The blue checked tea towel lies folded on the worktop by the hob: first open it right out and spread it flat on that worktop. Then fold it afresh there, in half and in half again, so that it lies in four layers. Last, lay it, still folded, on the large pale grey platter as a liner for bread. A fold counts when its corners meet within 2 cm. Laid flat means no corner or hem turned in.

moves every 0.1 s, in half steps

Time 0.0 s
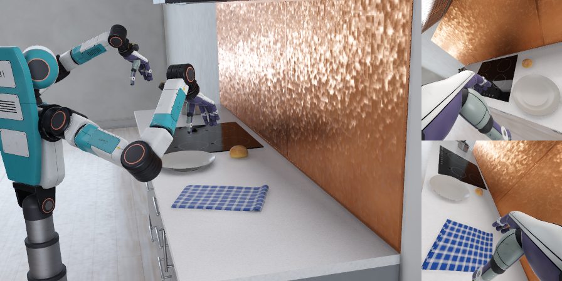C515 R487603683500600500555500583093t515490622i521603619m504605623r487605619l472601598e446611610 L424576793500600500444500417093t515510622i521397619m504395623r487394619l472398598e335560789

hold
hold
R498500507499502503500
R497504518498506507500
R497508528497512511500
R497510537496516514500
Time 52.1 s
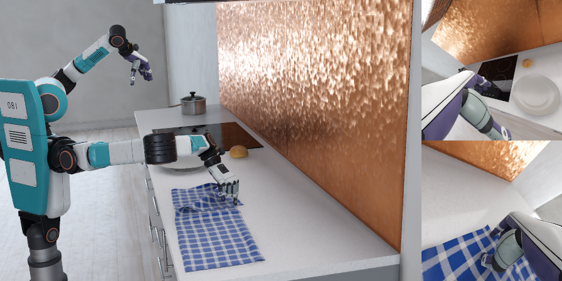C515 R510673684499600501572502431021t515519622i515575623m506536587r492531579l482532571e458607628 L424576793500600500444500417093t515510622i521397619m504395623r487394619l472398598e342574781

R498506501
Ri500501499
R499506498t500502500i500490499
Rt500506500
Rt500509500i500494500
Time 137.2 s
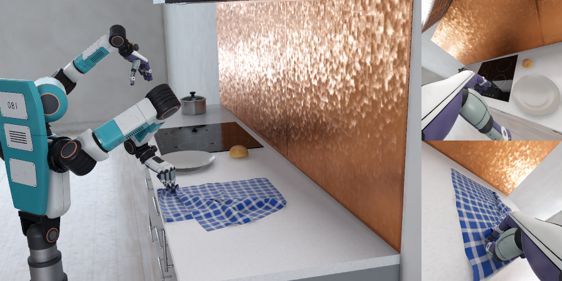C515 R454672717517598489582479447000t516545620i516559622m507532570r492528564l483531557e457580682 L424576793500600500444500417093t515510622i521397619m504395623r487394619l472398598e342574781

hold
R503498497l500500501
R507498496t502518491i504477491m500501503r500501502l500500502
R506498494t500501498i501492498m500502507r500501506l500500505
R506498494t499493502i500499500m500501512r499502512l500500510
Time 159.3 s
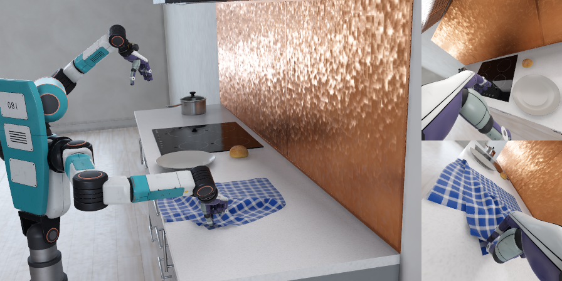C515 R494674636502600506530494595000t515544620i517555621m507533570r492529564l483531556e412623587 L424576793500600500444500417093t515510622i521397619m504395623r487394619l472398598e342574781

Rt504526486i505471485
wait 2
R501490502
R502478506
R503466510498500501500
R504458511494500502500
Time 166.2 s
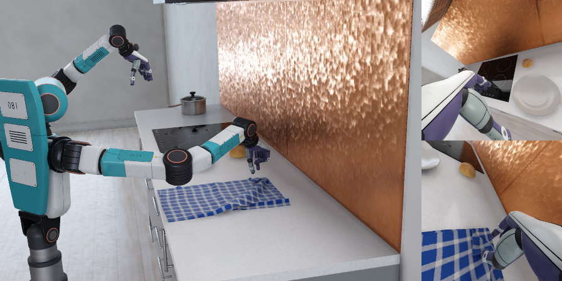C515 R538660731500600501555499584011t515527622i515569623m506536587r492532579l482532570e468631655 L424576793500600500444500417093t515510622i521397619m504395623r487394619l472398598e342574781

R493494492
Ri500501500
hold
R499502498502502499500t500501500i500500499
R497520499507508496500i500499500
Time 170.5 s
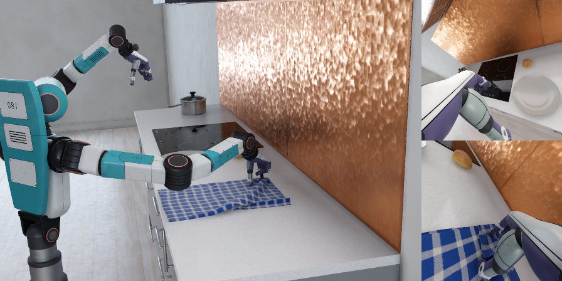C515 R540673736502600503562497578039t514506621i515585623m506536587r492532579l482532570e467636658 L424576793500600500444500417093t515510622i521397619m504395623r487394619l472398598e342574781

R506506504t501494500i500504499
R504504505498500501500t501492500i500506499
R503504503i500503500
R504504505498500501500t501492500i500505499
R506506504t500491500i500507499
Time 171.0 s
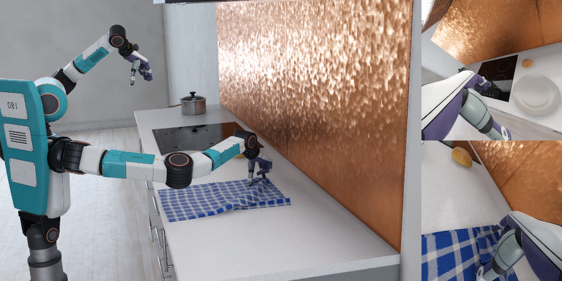C515 R541674737500600501562499578053t515496621i515593621m506536587r492532579l482532570e468636662 L424576793500600500444500417093t515510622i521397619m504395623r487394619l472398598e342574781

Rt500488500i500509498
R502504499500500500500t500487499i500509497
hold
R499502498
Rt500499500
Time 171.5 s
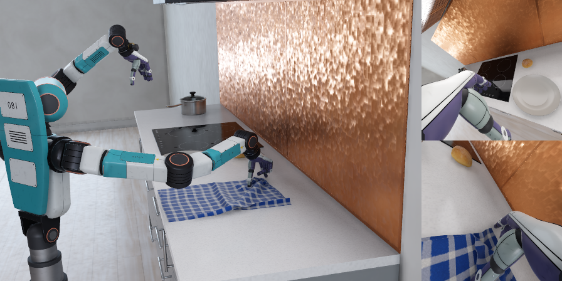C515 R541674737500600500562500578073t515482620i515603619m506536587r492532579l482532570e468636663 L424576793500600500444500417093t515510622i521397619m504395623r487394619l472398598e342574781

Rt500502501
R499488498t501504501
R499460498t501505501
R499442492500502500500t500509501i500497501
R496446476500504500500t499511501i500494502
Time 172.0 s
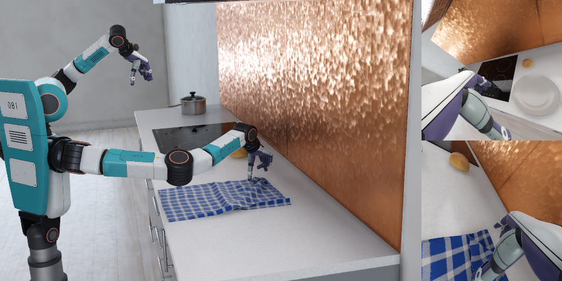C515 R541667737500600500563500578066t516488622i515603619m506536587r492532579l482532570e468634663 L424576793500600500444500417093t515510622i521397619m504395623r487394619l472398598e342574781

R494460456500506500500t499512500i500492502
R493474433500510500500t500511500i500491502
R492484418500512500500t500511500i500491502
R491486415500512500500t500510500
R489486415501512502500t500503500i500494501
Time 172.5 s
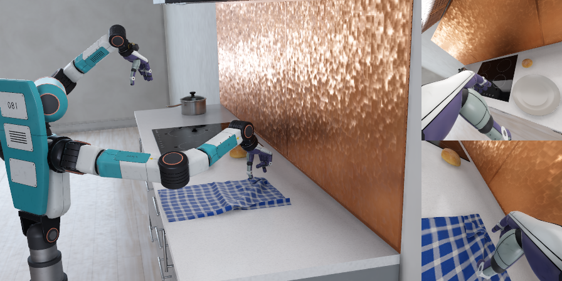C515 R539660716501600500570499571040t515507622i515589622m506536587r492532579l482532570e466630645 L424576793500600500444500417093t515510622i521397619m504395623r487394619l472398598e342574781

R489486415501512502500t500501500i500498500
R491486415500514500500t500501500i500497500
R491486415500514500500
R489488415501512502500
R489488415501512502500t500501500
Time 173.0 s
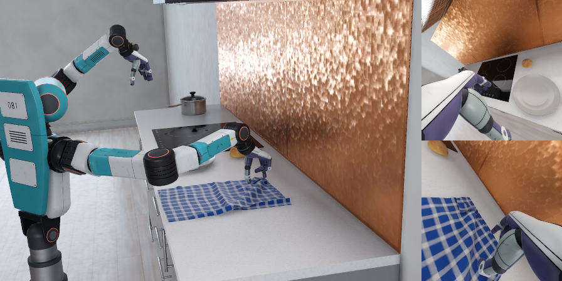C515 R537657695500600501578499563037t515509622i515585622m506536587r492532579l482532570e458620625 L424576793500600500444500417093t515510622i521397619m504395623r487394619l472398598e342574781

R492490431500510500500
R497492465
hold
R501500502
hold
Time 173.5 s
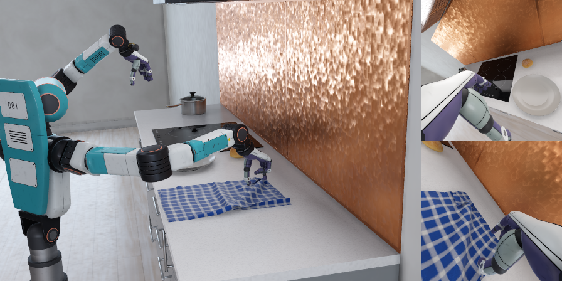C515 R536656686500600501581499559036t515509622i515585622m506536587r492532579l482532570e454615619 L424576793500600500444500417093t515510622i521397619m504395623r487394619l472398598e342574781

R497502511500498500500t500501500i500491501
R498508534500494500500t500505500i500487501
R498514551500490500500t500508500i500486500
R497514556501488497500t500510500i500494500
R495514556501488497500i500496500
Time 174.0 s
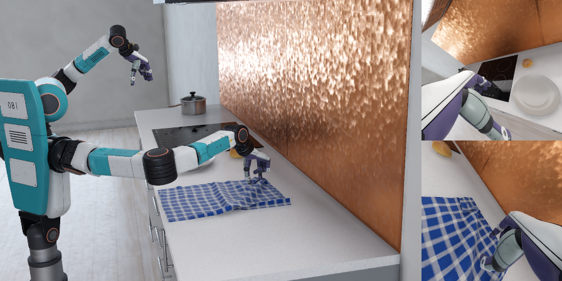C515 R536659697501600501576498565020t515518622i515571623m506536587r492532579l482532570e457620624 L424576793500600500444500417093t515510622i521397619m504395623r487394619l472398598e342574781

R495514556501488497500t500506500i500497500
R497514556501488497500t500506500
R497514556502490499500t500499500i500496500
R497514556502490499500t501506498i501490498m500499498r500499497l500500499
R497514556501488497500t500502500i500501500m501500500r500500499l500500501
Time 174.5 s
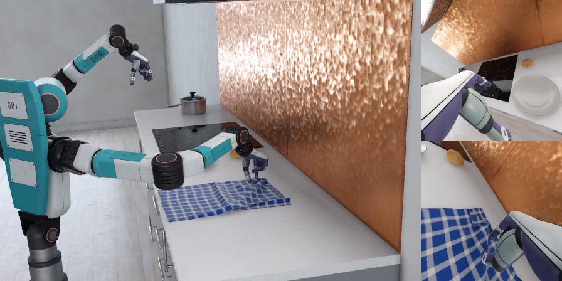C515 R535663713502600503568497573009t515525621i516562622m506536586r492531578l482532570e462627634 L424576793500600500444500417093t515510622i521397619m504395623r487394619l472398598e342574781

R497514556501488497500t500502500i500501500m500500501l500500501e514514537
R495514556502488499500t500506498i500496499m500499498r500499498l501500499
R496514554503490497500t501513496i502487497m500498496r500499496l501499496
R498520545501492497500m500498496r500499496l502499496
R498526532502492499500t501505499i501495499m500498496r500499496l502499496
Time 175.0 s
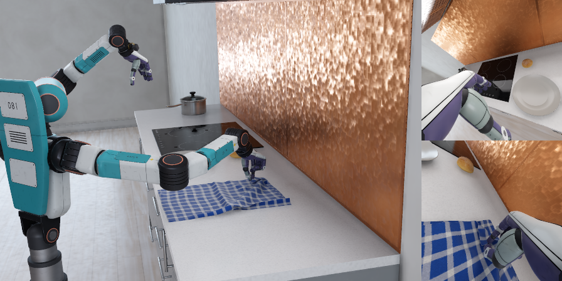C515 R534667726503600504561495579000t516536618i517555620m506534583r492531575l483531567e465631644 L424576793500600500444500417093t515510622i521397619m504395623r487394619l472398598e342574781

R499534515t499491504i498514503m500502504r500501503l500501502
R499532503r500501503l500501503
R499516498
Rr499500501l499501502
Rt500498500l499501502
hold
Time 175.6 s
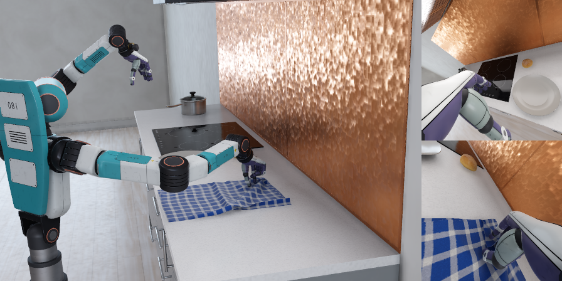C515 R534673728503600505560494580009t515528622i515568623m506536587r491531578l482532569e465633645 L424576793500600500444500417093t515510622i521397619m504395623r487394619l472398598e342574781

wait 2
R500502500
R500504500t500498500
hold
R500506500t499498500
hold
R497506499
Rt499498501
R500506500t500496501i500502500
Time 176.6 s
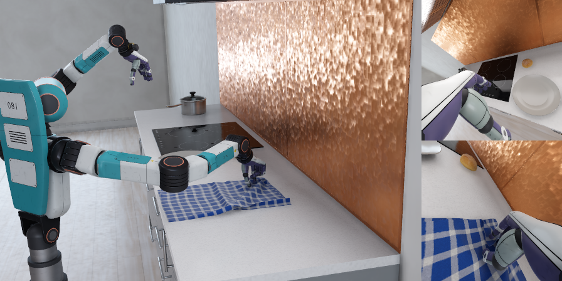C515 R534673728503600505560494580010t515528621i515568623m506536587r491531578l482533569e465633645 L424576793500600500444500417093t515510622i521397619m504395623r487394619l472398598e342574781

R503508501498500501500t500494502i500503500
R503508503i500502500
R504508505t500491501i500504500
R504508505498500501500t499494501i499500500
R504508505t500492501i500503500
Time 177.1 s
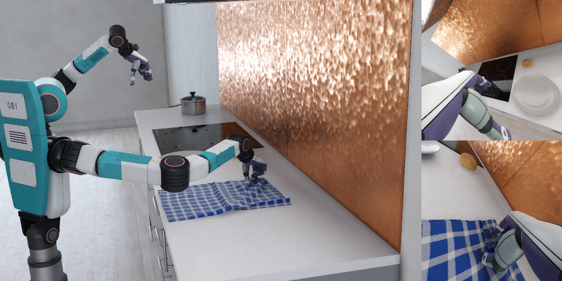C515 R535673729502600504560496580017t515522622i515572623m506536587r491531578l482533569e466634647 L424576793500600500444500417093t515510622i521397619m504395623r487394619l472398598e342574781

R504508505t500494501i500501500
R504508505t500491501i500505500
R504508505t500496501i500500499
R504508505498500501500t500494501i500502500
R504508505t500497500i500501500
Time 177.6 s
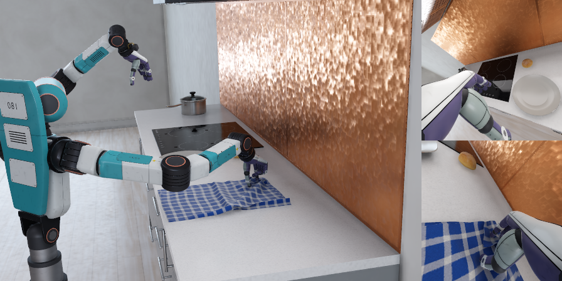C515 R536673730502600503560497580023t515517623i515574623m506536587r491531578l482533569e466635650 L424576793500600500444500417093t515510622i521397619m504395623r487394619l472398598e342574781

R504508505t500495500i500505500
R504508505t500497500i500503500
R504508505500500500500t500495500i500505500
R504508505t500497500
R504508507500500500500t500494499i500506500
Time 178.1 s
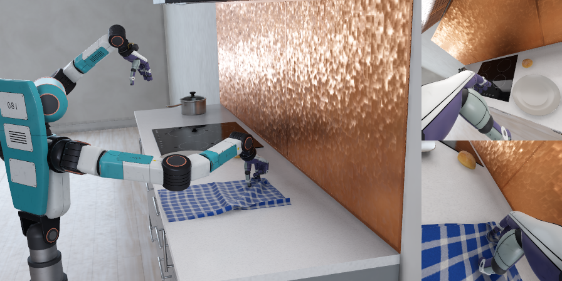C515 R537673732501600502560498580033t515510622i515580623m506536587r491531578l482533569e467635653 L424576793500600500444500417093t515510622i521397619m504395623r487394619l472398598e342574781

R504506507498500501500t500496499
R504506507t500494499i500506499
R504506505
R504506505t500493500i500506499
R504504505500500500500
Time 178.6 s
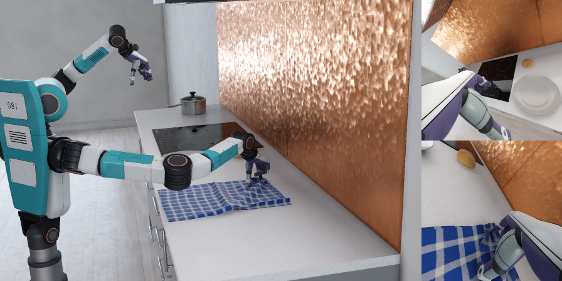C515 R538674734501600501560499580046t515501621i515589622m506536587r491531578l482533569e467635656 L424576793500600500444500417093t515510622i521397619m504395623r487394619l472398598e342574781

R504506505t501492500i500506499
R504506505498500501500t501495500
R504506505t501493500i500506499
R504506505t500496500i500503499
R504506505498500501500t500494500i500505499
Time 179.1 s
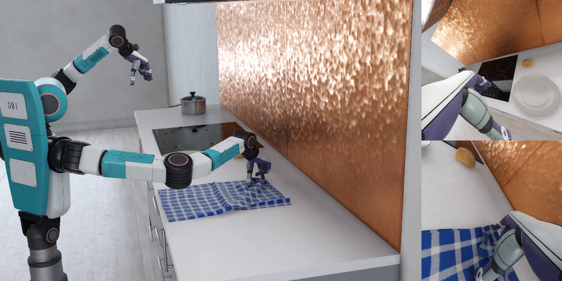C515 R540674735499600499560501580058t515493621i515596621m506536587r491531578l482533569e468636659 L424576793500600500444500417093t515510622i521397619m504395623r487394619l472398598e342574781

R503506503t500492500i500507498
Rt500491500i500507498
hold
hold
Rt501501500
Rt501503500
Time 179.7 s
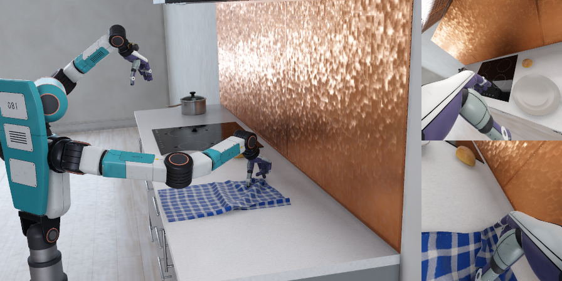C515 R540675735499600499560502580071t515484621i515603618m506536587r491531578l482533569e468636661 L424576793500600500444500417093t515510622i521397619m504395623r487394619l472398598e342574781

Rt501505501i500499500l501500501
R494486494t500510501i500496501
R488466483t500513501i500493502
R486452477t500513501i500491503l500500501
R484450476t500506501i500496501m500500499
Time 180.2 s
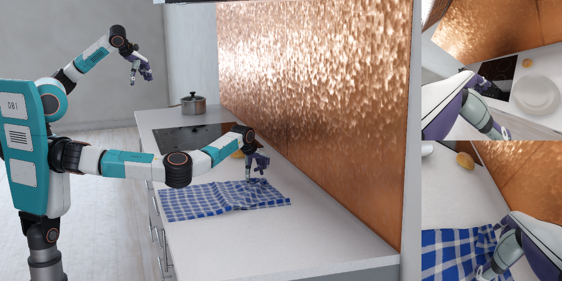C515 R538669732499600499560501580054t515497622i515596621m506536587r491531578l482532570e468634656 L424576793500600500444500417093t515510622i521397619m504395623r487394619l472398598e342574781

R484450478t500501500i500504499m499500500
R486452477t500502499i500503499m499500500
R489468485i500498501m500500501
R494486496t500506501i500493502m501500500l501500500
R498498501t501517501i501482503m501499496r501499496l501500497
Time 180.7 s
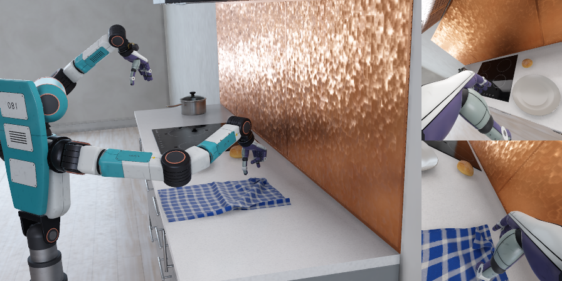C515 R535659728500600499560501580045t515504622i515593622m506536587r491531578l482532570e467631651 L424576793500600500444500417093t515510622i521397619m504395623r487394619l472398598e342574781

Rt499500500i500501500m500500499r501500500l500500501
Ri500504499m500500501
Rt499493499i499505499
R503500501504498499500t500496500i500501500
R507500502514496491500t500495500i500504499
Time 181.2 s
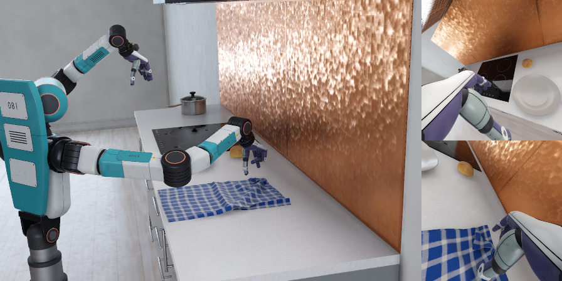C515 R535659729501600501559498580047t515503622i515593622m506536587r492531578l481532571e467631651 L424576793500600500444500417093t515510622i521397619m504395623r487394619l472398598e342574781

R509500501522494484500t500492500i500507498
R508502499526494483500t500492500i500507498
R509502501526494483500i500504499
R509502503526494483500
R509504503526494483500
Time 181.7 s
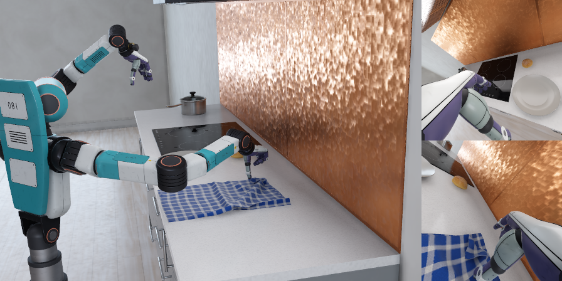C515 R539660730516595525552470580059t515494622i515600620m506536587r492531578l481532571e464631640 L424576793500600500444500417093t515510622i521397619m504395623r487394619l472398598e342574781

R509506503524494484500
R509508503523496486500
R508516504518498490500
R506522504512500492500
R504526505508500493500
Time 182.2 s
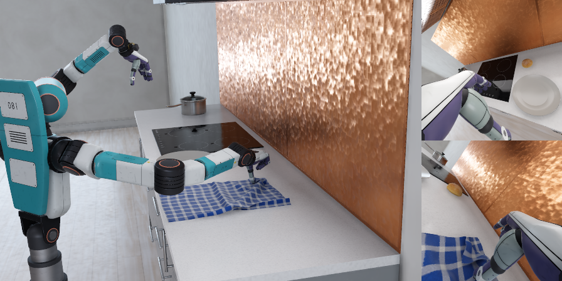C515 R541664732525588541546452575059t515494622i515600620m506536587r492531578l481532571e462632636 L424576793500600500444500417093t515510622i521397619m504395623r487394619l472398598e342574781

R502524506507500496500
R501512502
R500502500
hold
hold
R504498511
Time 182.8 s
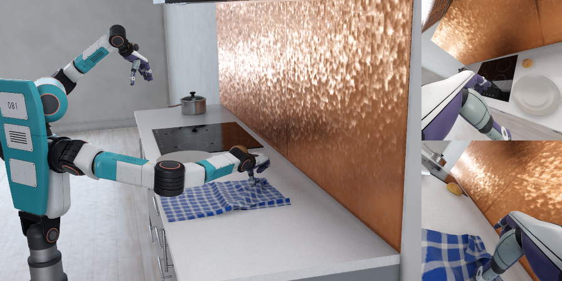C515 R542666732526586543545450574059t515494622i515600620m506536587r492531578l481532571e462634636 L424576793500600500444500417093t515510622i521397619m504395623r487394619l472398598e342574781

R508498525502502499500
R510498530502504499500
R511498528501504497500e509506527
R512496525501504497500
R511492528
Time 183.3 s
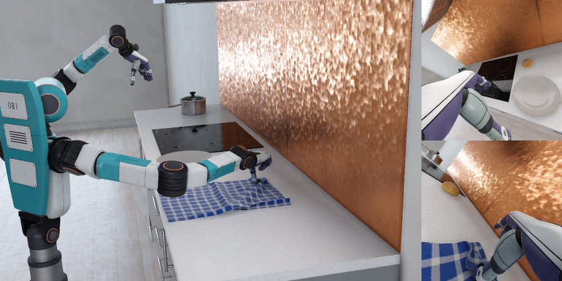C515 R545666740529586543547448572059t515493622i515600620m506536587r492531578l481532571e464637643 L424576793500600500444500417093t515510622i521397619m504395623r487394619l472398598e342574781

R511490526502502499500
R511486526
R512486525501500497500
R512490525
R514490525502500499500t500501500
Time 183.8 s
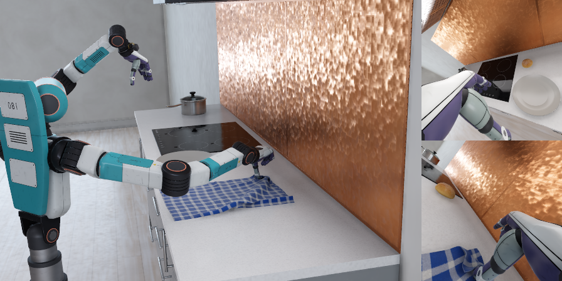C515 R548663746529585544547447571060t515493622i515600620m506536587r492531578l481532571e466639652 L424576793500600500444500417093t515510622i521397619m504395623r487394619l472398598e342574781

R514490523
R509494514
hold
hold
hold
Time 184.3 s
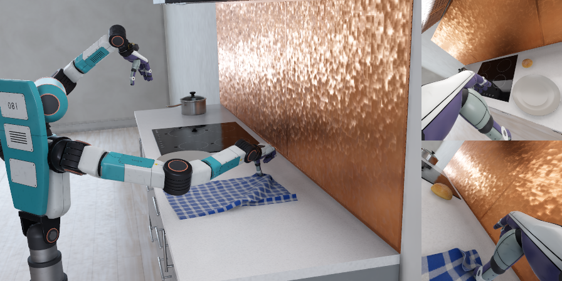C515 R550662750529585545547447570059t515494622i515600620m506536587r492531578l481532571e467640657 L424576793500600500444500417093t515510622i521397619m504395623r487394619l472398598e342574781

hold
R502492508
R506486517
R509488522
R513492521
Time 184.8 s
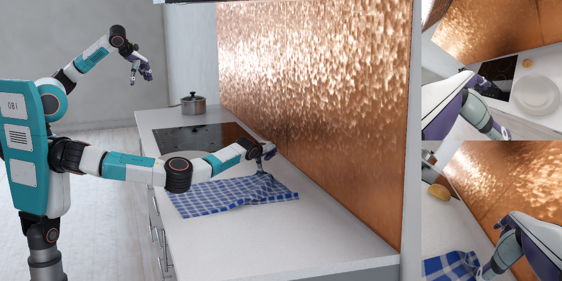C515 R552660754529585545547447570059t515494622i515600620m506536587r492531578l481532571e467640661 L424576793500600500444500417093t515510622i521397619m504395623r487394619l472398598e342574781

R515492520
R514494518
R508496512
hold
hold
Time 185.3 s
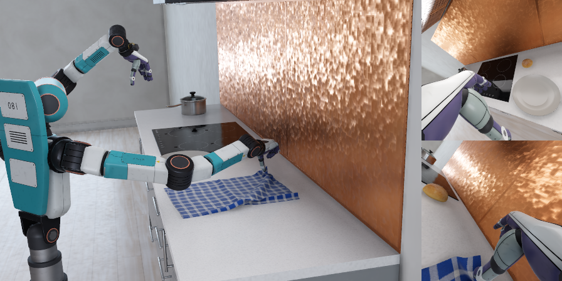C515 R555659757529585545547447570059t515494622i515600620m506536587r492531578l481532571e467640668 L424576793500600500444500417093t515510622i521397619m504395623r487394619l472398598e342574781

hold
hold
hold
hold
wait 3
R499494498
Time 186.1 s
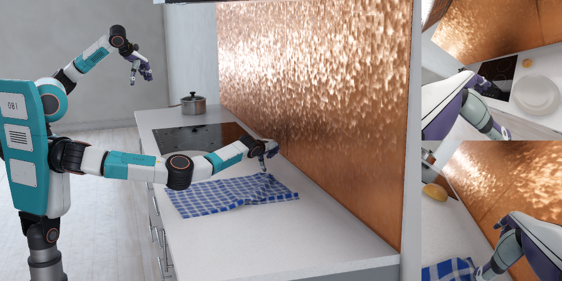C515 R555659757529585545547447570059t515494622i515600620m506536587r492531578l481532571e467640668 L424576793500600500444500417093t515510622i521397619m504395623r487394619l472398598e342574781

R498478494496502501500
R499460484493504504500
R505460456492512507500
R514470432492522507500
R520480420492526507500
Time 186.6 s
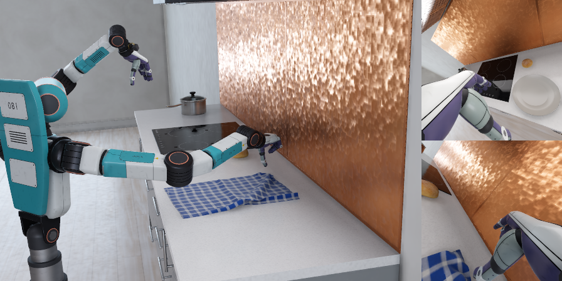C515 R557651746530589535558454567059t515494622i515600620m506536587r492531578l481532571e468634661 L424576793500600500444500417093t515510622i521397619m504395623r487394619l472398598e342574781

R520486420494524506500
R520496420494524506500
R522506417494524506500e494482456
R522510419494524508500
R522510419496524508500
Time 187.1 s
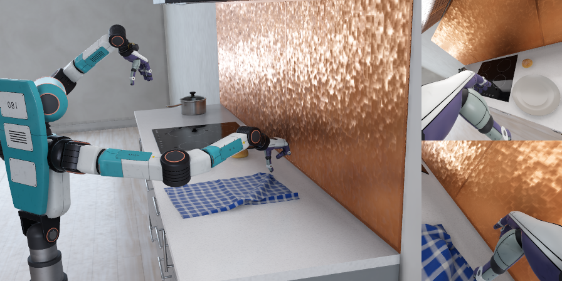C515 R563652723531592523575462554059t515494622i515600620m506536587r492531578l481532571e467630649 L424576793500600500444500417093t515510622i521397619m504395623r487394619l472398598e342574781

R522514419496524506500
R522512424496524506500
R512506452495514504500
R503500484498504501500
hold
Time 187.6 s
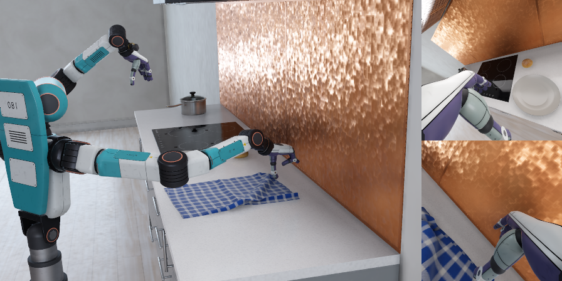C515 R566654710530594517583465545059t515494622i515600620m506536587r492531578l481532571e465629644 L424576793500600500444500417093t515510622i521397619m504395623r487394619l472398598e342574781

hold
R508516485500502500500
R514534470500504500500
R517540463500504500500
R515536463500504500500
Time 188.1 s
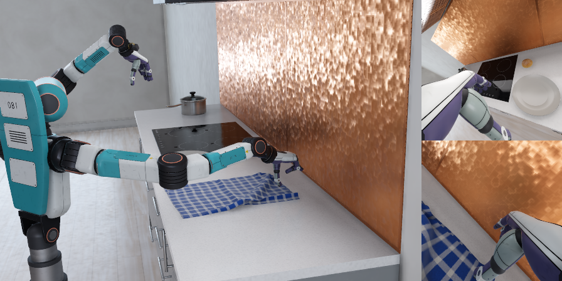C515 R569661703531594516584465542059t515494622i515600620m506536587r492531578l481532571e465630643 L424576793500600500444500417093t515510622i521397619m504395623r487394619l472398598e342574781

R510532474
R506528481
R506522481
R506514479500502500500
R507506475
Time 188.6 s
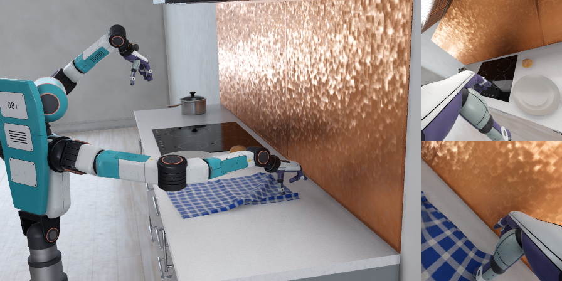C515 R571667698531594516584465541059t515494622i515600620m506536587r492531578l481532571e464631641 L424576793500600500444500417093t515510622i521397619m504395623r487394619l472398598e342574781

R506502473
R506500473500502500500
R506498473
R505498471500502500500
R505498471
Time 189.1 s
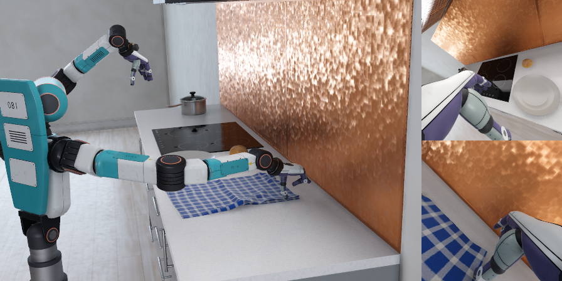C515 R573668690531594515585466540059t515494622i515600620m506536587r492531578l481532571e464631639 L424576793500600500444500417093t515510622i521397619m504395623r487394619l472398598e342574781

R506500473500502500500
R506498473
R505488475500504500500
R502476480
R501466485500504500500
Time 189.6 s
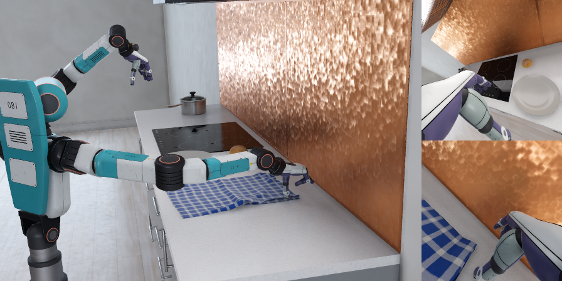C515 R575665683531594514586466538059t515494622i515600620m506536587r492531578l481532571e463629637 L424576793500600500444500417093t515510622i521397619m504395623r487394619l472398598e342574781

R500464487500506500500
R499476492
hold
hold
hold
R469478502496508508500t500503500i500497501
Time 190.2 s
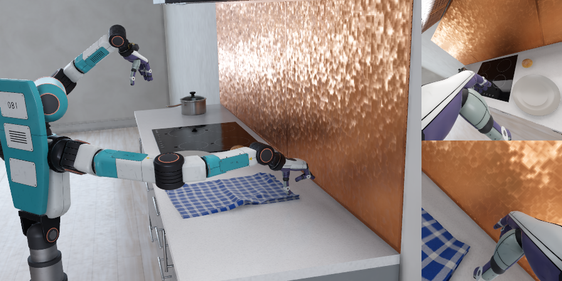C515 R575661682532594514587466536059t515494622i515600620m506536587r492531578l481532571e463628636 L424576793500600500444500417093t515510622i521397619m504395623r487394619l472398598e342574781

R440460503494516514500t500507500i500494502
R424458506494520514500t500509500i500491502
R417470516496522514500t500510500i500490502
R412482528498522513500t500511500i500490502
R407488537499522511500t500504500i500501500
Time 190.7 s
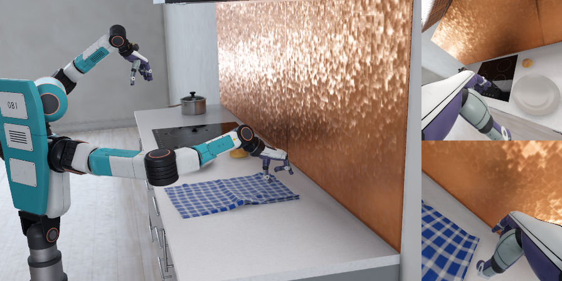C515 R555653686522598505595478520040t515507622i515587622m506536587r492531578l481532571e458620625 L424576793500600500444500417093t515510622i521397619m504395623r487394619l472398598e342574781

R405490537499522511500t501512499i501489501m500499498r500499497l501500498
R405490539499522511500t500497500i500497500m500501500r499500499l501500500
R405490539499520511500t500499500i500497500
R404492540499520511500t499499500m500501501
R405492539499522511500t500502500i500499500
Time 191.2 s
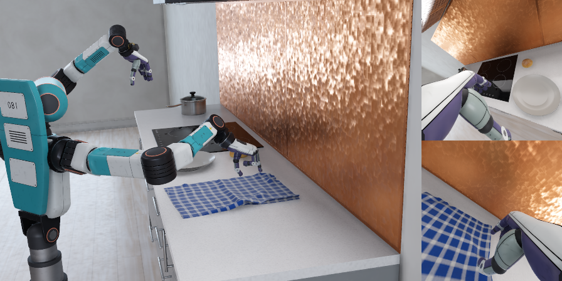C515 R528650696514599501599486500035t515510622i516583623m507537587r491531578l482532570e457619623 L424576793500600500444500417093t515510622i521397619m504395623r487394619l472398598e342574781

R405492539499522511500t500502500i499500500
R405498539499520511500
R405504539499520511500
R405512539499520509500
R411518537500518506500e521516544
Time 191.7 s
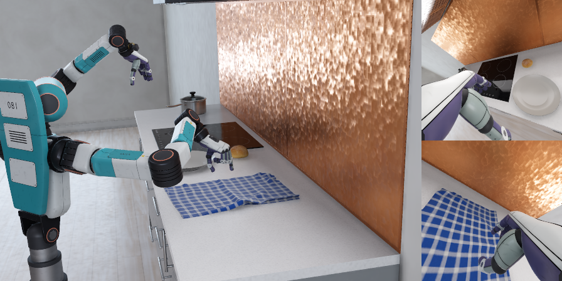C515 R505650705507600500598493482033t515512622i515583623m507537587r491531578l482532570e461624632 L424576793500600500444500417093t515510622i521397619m504395623r487394619l472398598e342574781

R430516529501514504500e514514537
R450510520501510502500e511512528
R459512517499506504500e509500522
R460510519499506504500e509482522
R459510517499508503500e509470520
